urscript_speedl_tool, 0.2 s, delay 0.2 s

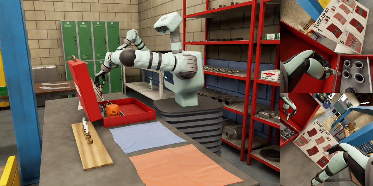R -150 113 1756, 0 100 0, -98 0 -18, 81, tips 13 -10 103, 18 89 104, 3 90 105. L -261 266 1395, 1 100 0, 95 -1 -31, 3, tips 13 -29 104, 17 -44 105, 3 -46 105. Base. Camera 448, -1 22 97, 100 3 0

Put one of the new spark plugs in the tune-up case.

speedl(in_tool([0.000, 0.000, 0.000, 0.00, 0.00, 0.00]), a=5) # right
rq_move(0) # right
set_thumb([0.000, 0.000, 0.000]) # right
set_index([0.000, 0.000, 0.000]) # right
set_middle([0.000, 0.000, 0.000]) # right
speedl(in_tool([0.070, -0.075, 0.067, 0.00, 0.00, 0.00]), a=5) # left
rq_move(255) # left
set_thumb([0.000, 0.000, 0.000]) # left
set_index([0.000, 0.000, 0.000]) # left
set_middle([0.000, 0.000, 0.000]) # left
set_base([0.000, 0.000, 0.00])
